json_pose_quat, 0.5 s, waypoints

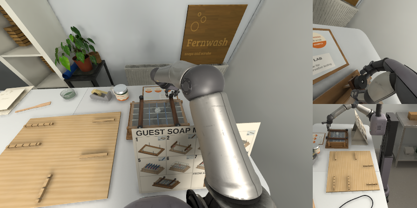R 595 -148 100, -1 0 -100, 22 -98 0, 36, tips 13 15 105, 20 64 106, 5 64 105, -9 35 50. Base. Head -6 49. Camera 130 -8 562, 66 -6 -75, -10 -100 0
{"arm": {"position": [0.595, -0.148, 0.100], "rotation": [0.001, 0.994, 0.111, -0.003], "gripper": 0.036, "thumb": [0.013, 0.015, 0.105], "index": [0.020, 0.064, 0.106], "middle": [0.005, 0.064, 0.105], "ring": [-0.009, 0.035, 0.050]}, "base": [0.000, 0.000, 0.000], "head": [-0.098, 0.850]}

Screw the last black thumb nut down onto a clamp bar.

{"arm": {"position": [0.594, -0.148, 0.104], "rotation": [0.000, 0.802, 0.598, -0.001], "gripper": 0.037, "index": [0.020, 0.064, 0.105], "ring": [-0.009, 0.034, 0.055]}}
